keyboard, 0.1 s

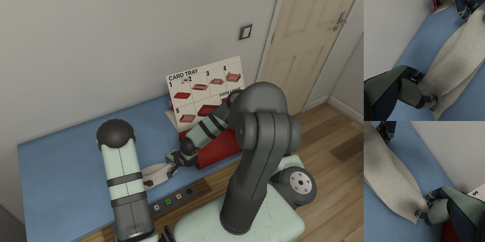R -41 897 611, -2 100 3, -56 -3 83, 16, tips 13 28 103, 18 55 105, 4 58 105, -11 53 103. L -216 896 521, -1 100 2, 37 3 -93, 38, tips 12 -14 104, 18 -64 106, 3 -64 105, -10 -62 102. Base. Camera 911, 0 71 71, 100 0 0

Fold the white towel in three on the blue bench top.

R> z15 thumb 0 -2 0 index 0 1 0 ring 0 1 0 L> x27 thumb 1 -8 -3 index 0 4 -1 middle 0 3 -1
